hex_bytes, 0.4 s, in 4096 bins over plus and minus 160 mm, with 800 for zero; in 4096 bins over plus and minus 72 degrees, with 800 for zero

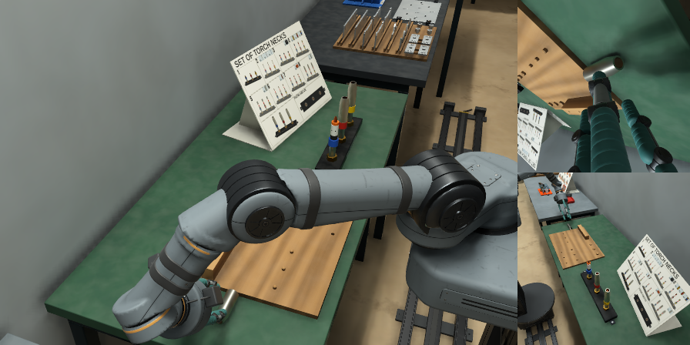R -94 813 702, 24 71 67, -24 71 -67, 44. Base. Camera 892, 0 58 82, 100 0 0

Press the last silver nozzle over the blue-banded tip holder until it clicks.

8367D48CE800800800A86800804800
